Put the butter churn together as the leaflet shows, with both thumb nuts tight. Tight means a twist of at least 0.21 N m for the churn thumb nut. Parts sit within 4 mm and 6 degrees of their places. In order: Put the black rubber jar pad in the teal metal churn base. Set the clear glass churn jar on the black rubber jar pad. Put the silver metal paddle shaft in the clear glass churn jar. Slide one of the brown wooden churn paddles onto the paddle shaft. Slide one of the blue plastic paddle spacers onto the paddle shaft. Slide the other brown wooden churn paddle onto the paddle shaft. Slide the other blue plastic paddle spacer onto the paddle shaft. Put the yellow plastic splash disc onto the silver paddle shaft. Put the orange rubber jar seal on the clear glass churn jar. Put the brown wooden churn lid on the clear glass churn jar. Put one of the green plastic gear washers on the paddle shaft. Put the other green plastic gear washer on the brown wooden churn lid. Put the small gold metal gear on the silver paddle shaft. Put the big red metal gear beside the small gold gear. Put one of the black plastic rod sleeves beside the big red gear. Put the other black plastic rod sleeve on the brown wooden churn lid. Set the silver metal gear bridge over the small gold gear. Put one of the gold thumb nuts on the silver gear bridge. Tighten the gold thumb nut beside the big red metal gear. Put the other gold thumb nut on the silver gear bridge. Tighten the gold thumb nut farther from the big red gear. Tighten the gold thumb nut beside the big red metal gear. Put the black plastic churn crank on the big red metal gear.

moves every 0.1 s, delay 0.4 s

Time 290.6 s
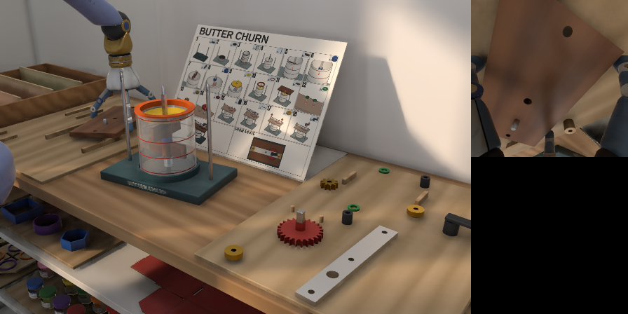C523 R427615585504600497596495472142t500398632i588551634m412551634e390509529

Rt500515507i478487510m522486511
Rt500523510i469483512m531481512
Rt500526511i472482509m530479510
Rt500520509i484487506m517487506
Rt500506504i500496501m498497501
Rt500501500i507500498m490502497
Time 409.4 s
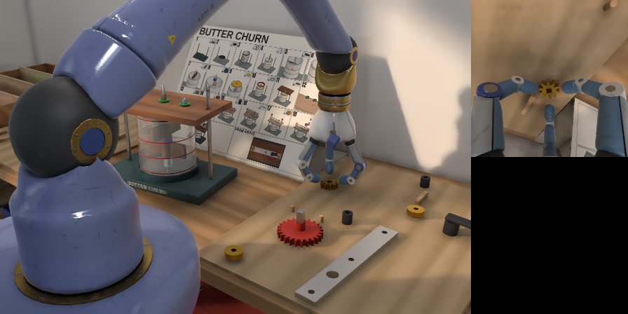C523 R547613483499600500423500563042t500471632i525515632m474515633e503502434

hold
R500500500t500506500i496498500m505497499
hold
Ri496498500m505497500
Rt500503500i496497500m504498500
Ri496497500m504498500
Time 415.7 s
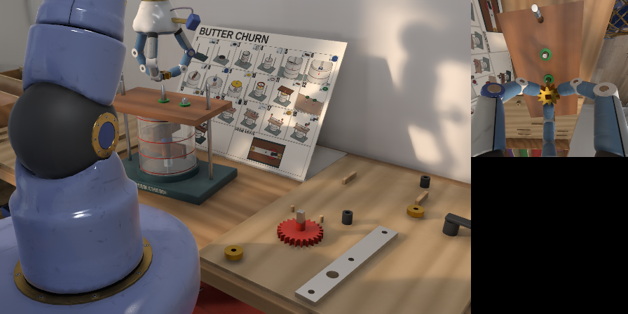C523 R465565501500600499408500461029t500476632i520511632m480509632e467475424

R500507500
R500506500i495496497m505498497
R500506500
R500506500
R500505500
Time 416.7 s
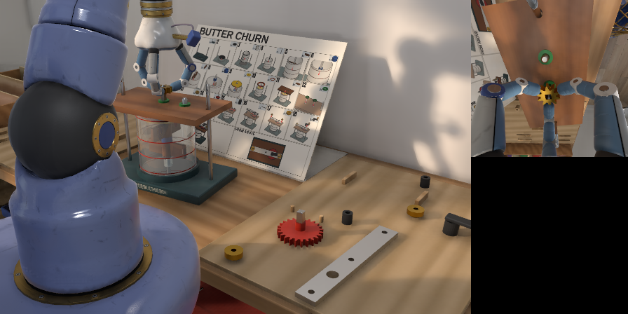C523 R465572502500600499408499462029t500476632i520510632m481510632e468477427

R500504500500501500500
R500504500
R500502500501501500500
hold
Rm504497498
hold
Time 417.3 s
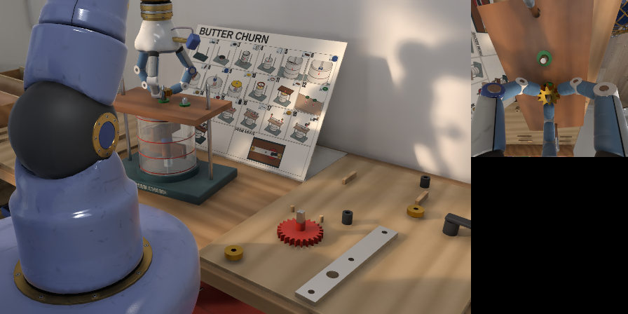C523 R465574502500600499407499463029t500476632i520510632m481510632e468477427

hold
R500501499
R500503499
R500504500
R500503500
R500501500
hold
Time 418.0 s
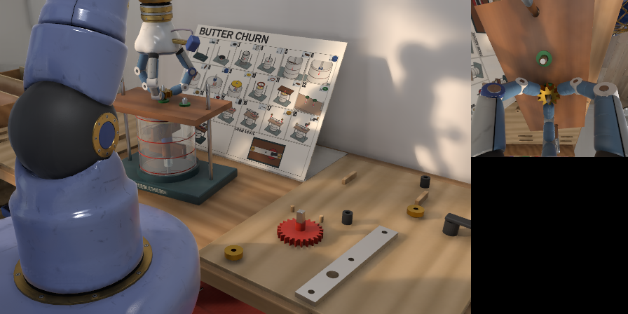C523 R465574502500600500407500464029t500476632i520510632m481510632e468477427

hold
R500500500
R500501500
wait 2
Rt500503498i496497498m503498499
Rt500501499i498499499m501499499
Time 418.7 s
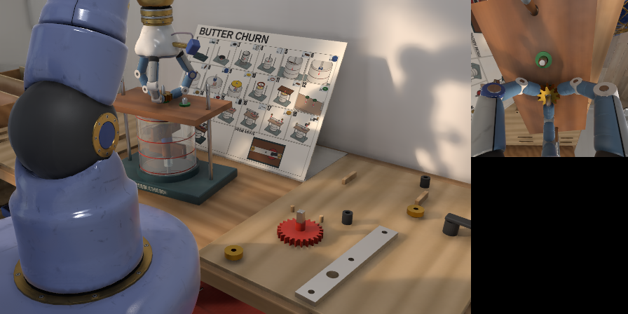C523 R465576502500600500407500464029t500476632i520510632m481510632e468478427

Rt500499500i501500500m499500500
Rt500499500i501501500m499501500
Rt500498500i502501500m498501500
Rt500497500i502501500m498501500
Rt500494501i504503500m495503500
Rt500496500m496503500
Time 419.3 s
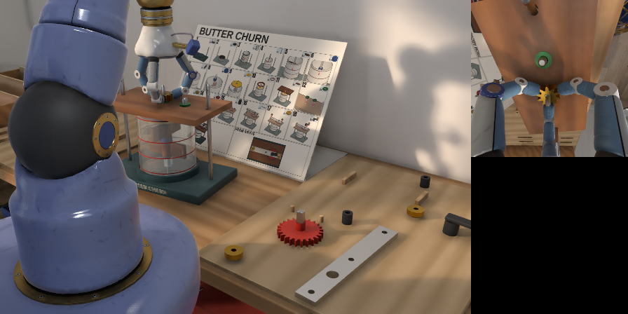C523 R465576502500600500407500464030t500476632i521510632m480510632e468478427

Rt500498500i503503500m496503500
hold
hold
Rt500500501m500501500
hold
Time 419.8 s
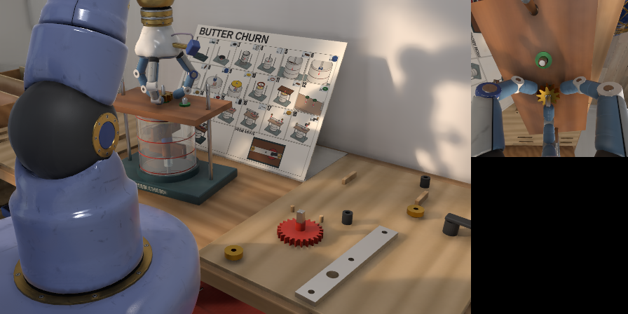C523 R465576502500600500407500464039t500471632i524512632m477512632e468478427

hold
R500495500
R500490500
R500485500
R500481500
R501475500
R502472498
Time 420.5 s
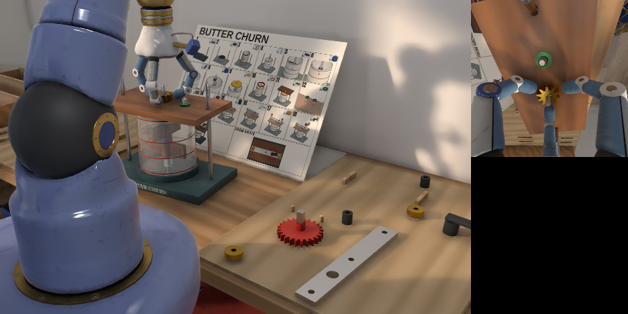C523 R465575502500600500407500464044t500470633i526515632m474515632e468478427

R506475493499503500500
R512480488499506500500
R521488480500510500500
R529495472500513500500
R533498468499515500500
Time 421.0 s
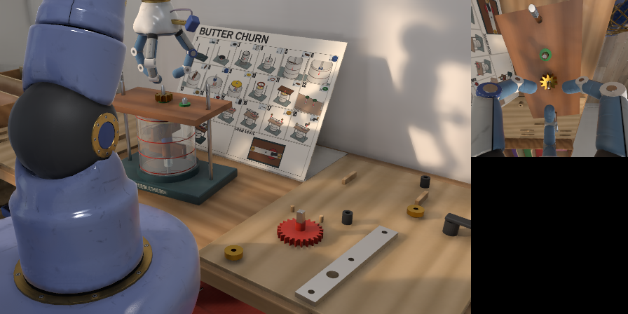C523 R465564501500600500407500464044t500470633i526515632m474515632e467475423

R533500469499516500500
R532500469499516500500
R532500469499516500500
R532502470500516500500
R531505471500515500500
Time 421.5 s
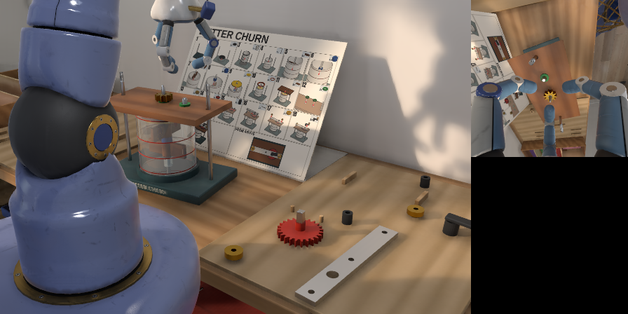C523 R477558489500600500401500483044t500470633i526515632m474515632e466469412

R530510471499514500500
R529515472499514500500t500501500
R528519474499513499500i499500500m501500500
R526523475499512499500i500501500m500500501
R526527476500512500500t500501500i499500500m501499500
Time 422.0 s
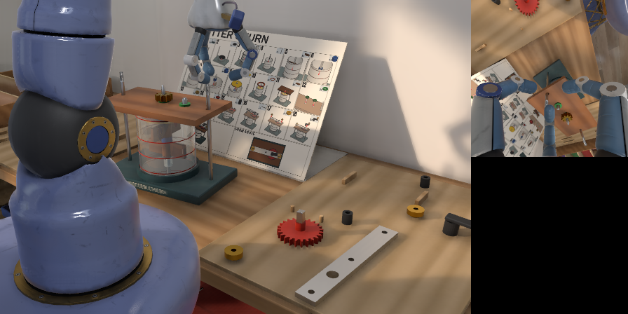C523 R493559473499600500401499510044t500470633i526515632m474515632e465466401

R526529476500512500500t500501500i498499500m501499500
R525529476500512499500t500503499i497498499m503498499
R524529476500512499500t500501500i499499500m501499500
R524528476500512499500t500502499i499499499m502499499
R524528477499512499500t500499500i501500500m500501500
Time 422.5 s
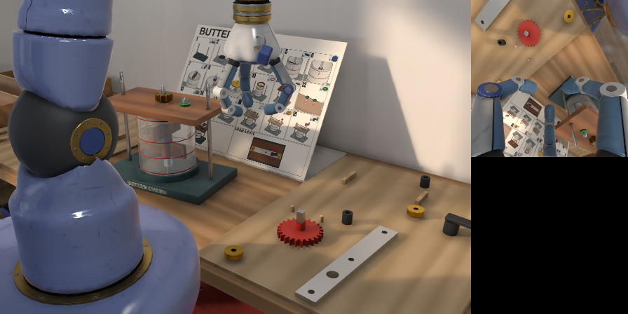C523 R509570457499600500407499537043t500471633i526515632m474515633e468466399

R521528480499510500500t500501499i498499499m503499499
R516527484500509500500t500500501i500500501m500500501
R510525490t500502500i498499500m502498500
R505524496t500500501i500500501m499500501
R502522499500500499500
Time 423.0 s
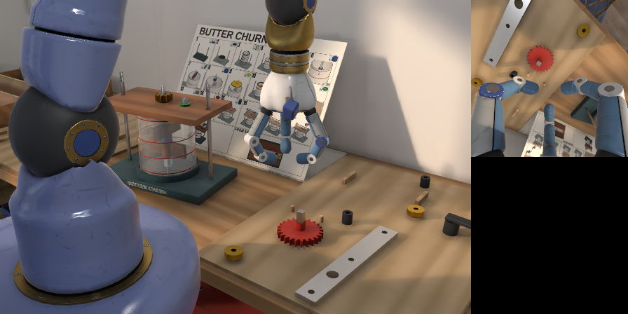C523 R522586443499600500418499557038t500473632i524514632m477513632e478469402

R500519499
R500514499
R500509500
R500504500
hold
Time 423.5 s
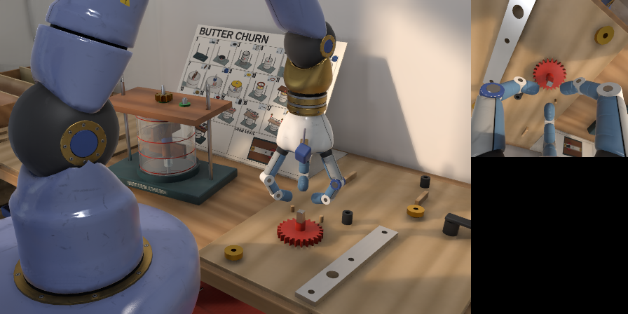C523 R527600438499600500423499563036t500474633i523513632m477513633e487474407

hold
R500500500
hold
R500503500
R499507500m501500500
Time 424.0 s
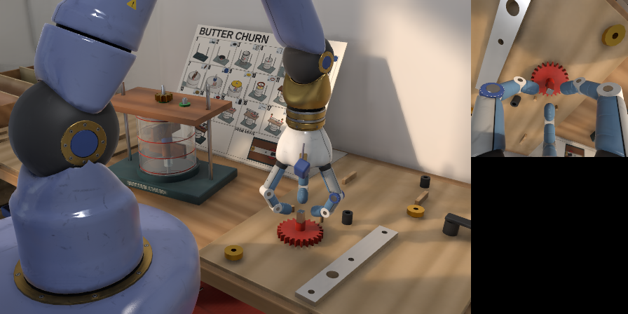C523 R527605438499600500423500563037t500473633i523513632m477513633e490476409

R499511500t500502499i497498499m503498499
R499512500t500502500i498499500m502499500
R500512499t500501500m501499500
R500511499t500503499i497498499m504498498
R500509500t500504500i497498500m503498500
R500507500t500501499i498499499m502499499
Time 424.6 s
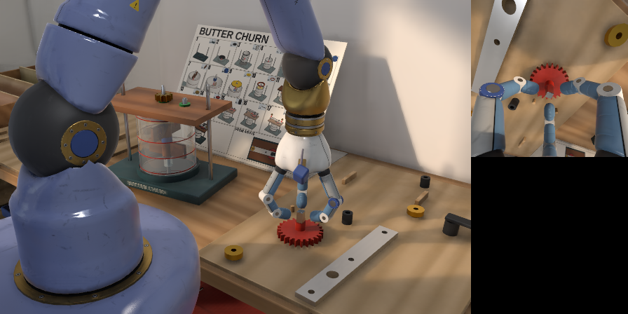C523 R527608438499600500423500563036t500474633i523513632m478513633e491477410

Rt500500501i499500501m500500501
Rt500499500i499500500m501500500
R500500500t500503499i496498498m504498498
Rt500501500i500499500m501500500
Rt500502499i497498499m503498499
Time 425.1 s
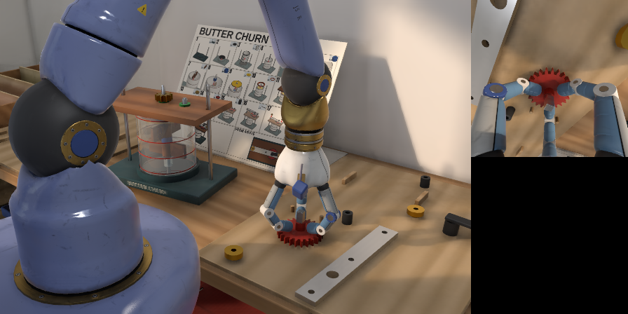C523 R527614438499600500423500563027t500478632i519511632m481511632e495480413

Rt500500501i501501502m498501502
Rt500504501i497499501m503498501
Rt500504501i497498501
Rt500505500i496498500m504498500
Rt500504500i496497500m504498500
Rt500504500i496498500m504498500
Rt500504500i501500500m502499500
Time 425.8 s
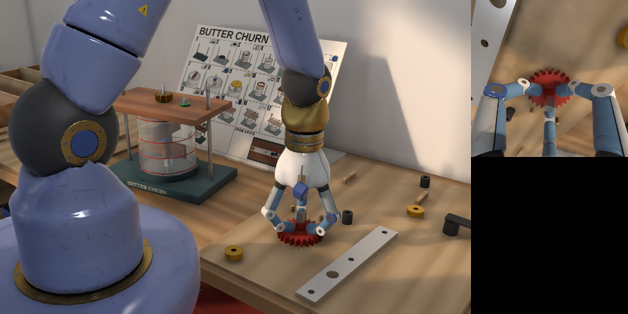C523 R527614438499600500423500563023t500479632i517510632m483510632e495481413

Rt500501498i496498497m503498497
Rt500504496i492495494m507496494
hold
Ri493496495
Ri494497496
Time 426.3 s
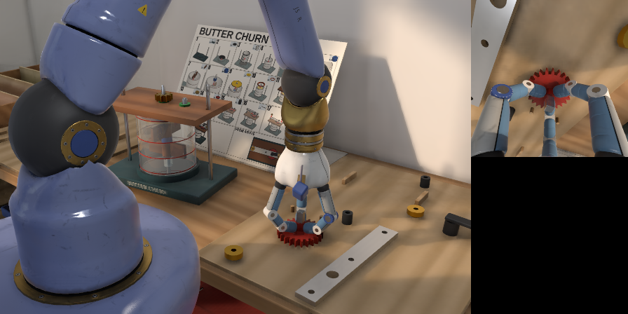C523 R527614438499600500423500563014t500485633i513508633m487508633e495480413

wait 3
R500496500
R500492500
R500490500
R500489500
R500486500i493496495
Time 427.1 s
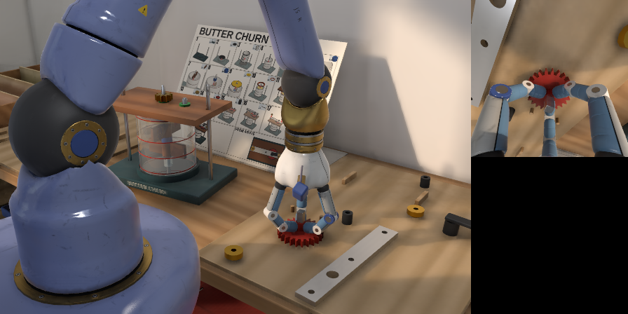C523 R527614438499600500423500563012t500485632i512507632m488507631e495481413

R500482500t500505497i492495495m508495495
R500478500t500506496i491495494m509495494e485490493
R500474501500501500500i491495493
R497471504500504500500
R495468506500507500500
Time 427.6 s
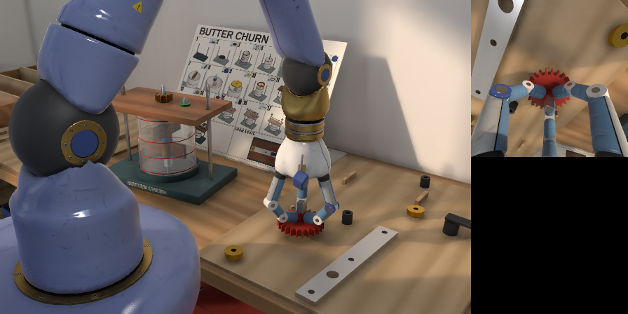C523 R527608438499600500423500563012t500485632i512507632m488507631e491478410

R491467510500511500500
R487467513500515501500
R486467515500517501500
R486467516500518500500
R485467515500518500500
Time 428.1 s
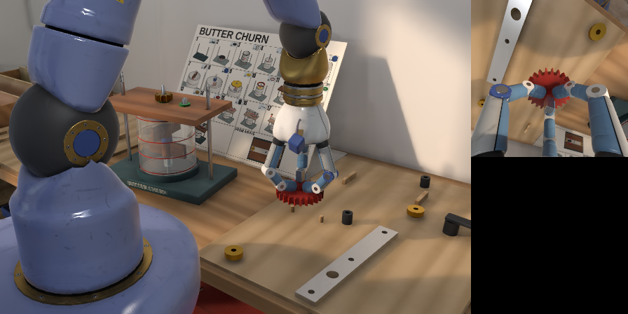C523 R526594439500600500426500568012t500485631i512507632m488507631e482471405

R485467515500517501500
R485468516500517501500
R485470517500518501500
R483473518500518501500
R481477520500517500500
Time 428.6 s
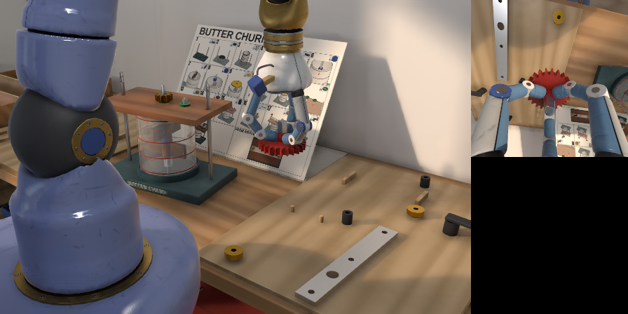C523 R518576447500600500451500587012t500485631i512507631m488507631e470467400

R478481523500517500500
R476485525500517501500
R474491527500516501500
R472495529500516500500
R471498531500516500500
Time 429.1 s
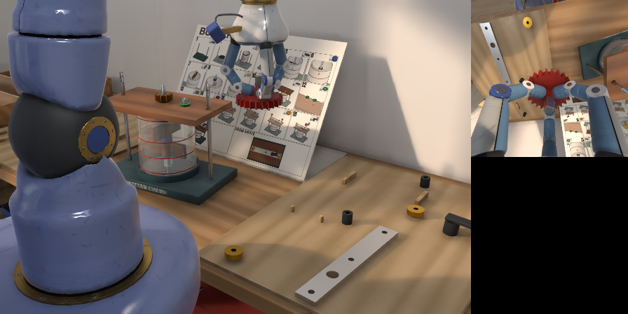C523 R509560457500600501483499598012t500485631i512507631m488507631e464465397

R471499532500517500500
R471500532501517501500
R472499531501516501500
R474499528501515500500
R476500525501513500500
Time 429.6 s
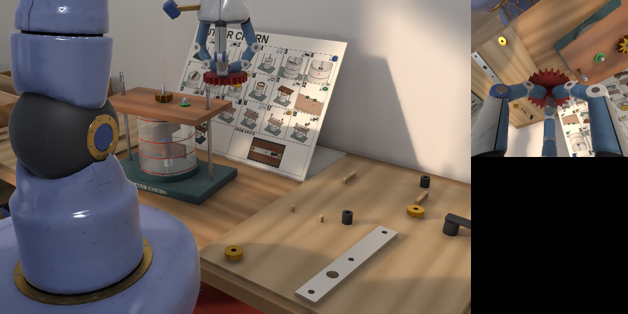C523 R494556472500600500514500599012t500485631i512507631m488507631e464466403

R480503520501511500500
R486506515501509500500
R492511509
R496515504
R499518501500500501500
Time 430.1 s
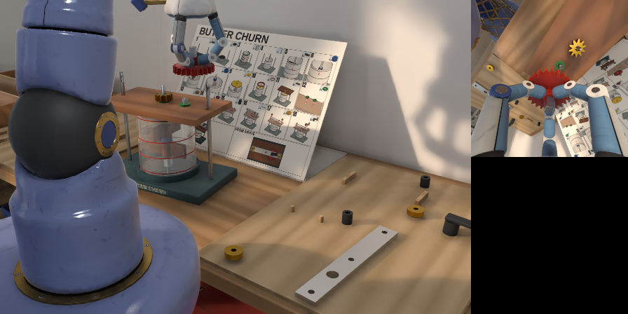C523 R480556489500600500542500591012t500485631i512507631m488507631e463470414

R500517500
R500514500
R500509499
R500504499
hold
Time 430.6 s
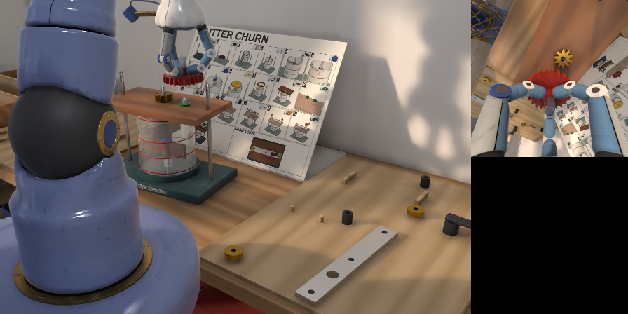C523 R475562493500600501549499587012t500485631i512507631m488507631e463472419

hold
R501501500
R501504500
R500505500
R500505500
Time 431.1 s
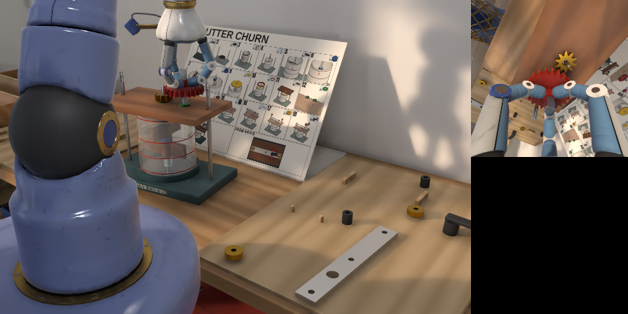C523 R475567493499600501549500587012t500485631i512507631m488507631e463473420

R500505500
R500504500
R500502500
hold
hold
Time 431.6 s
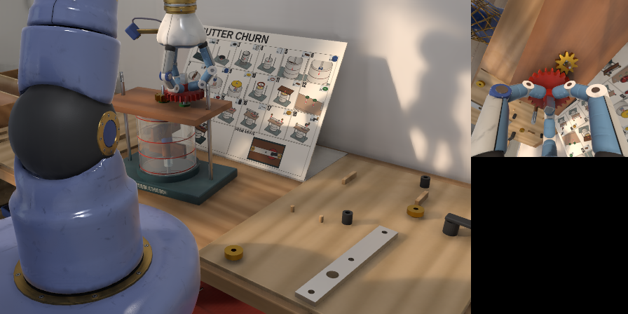C523 R476570493499600501549500587012t500485631i512507631m488507631e464473421

R500501500
R500502500
R500502500
R500502500
R500502500
R500502500
